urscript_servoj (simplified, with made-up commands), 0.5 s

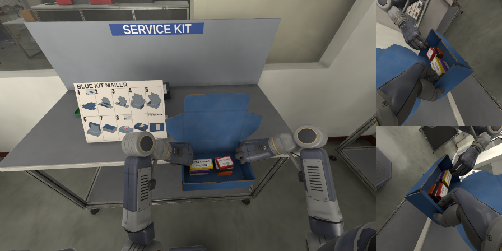R joints 66 34 -51 105 70 -102 -83, 428 -246 955, 34 1 -94, -1 100 0, 4, tips 15 35 124, 20 53 125, 5 54 126, -13 54 122, -27 51 109. L joints -49 25 37 110 18 -104 -77, 426 1 956, 34 0 -94, -1 100 0, 4, tips 15 -37 124, 20 -56 125, 3 -56 125, -13 -56 121, -29 -51 109. Torso joints 611. Base. Camera 115 -8 1475, 71 -3 -71, -5 -100 0
right: servoj([1.1545, 0.6005, -0.8935, 1.8302, 1.2303, -1.7791, -1.4532])
right: rq_move(245)
right: set_thumb([0.015, 0.035, 0.124])
right: set_index([0.020, 0.053, 0.125])
right: set_middle([0.005, 0.054, 0.126])
right: set_ring([-0.013, 0.054, 0.122])
right: set_little([-0.027, 0.051, 0.109])
left: servoj([-0.8478, 0.4435, 0.6507, 1.9204, 0.3185, -1.8230, -1.3429])
left: rq_move(245)
left: set_thumb([0.015, -0.037, 0.124])
left: set_index([0.020, -0.056, 0.125])
left: set_middle([0.003, -0.056, 0.125])
left: set_ring([-0.013, -0.056, 0.121])
left: set_little([-0.029, -0.051, 0.109])
set_torso([0.611])
set_base([0.000, 0.000, 0.0000])

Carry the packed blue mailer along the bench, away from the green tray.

right: servoj([1.1551, 0.6004, -0.8931, 1.8324, 1.2289, -1.7795, -1.4511])
right: rq_move(255)
right: set_thumb([0.018, 0.066, 0.110])
right: set_index([0.019, 0.029, 0.112])
right: set_middle([0.005, 0.049, 0.123])
right: set_ring([-0.011, 0.049, 0.120])
left: servoj([-0.8481, 0.4418, 0.6527, 1.9239, 0.3188, -1.8222, -1.3400])
left: rq_move(255)
left: set_thumb([0.017, -0.067, 0.109])
left: set_index([0.020, -0.037, 0.117])
left: set_middle([0.004, -0.048, 0.121])
left: set_ring([-0.012, -0.051, 0.119])
left: set_little([-0.027, -0.051, 0.109])
set_base([0.000, -0.024, 0.0000])
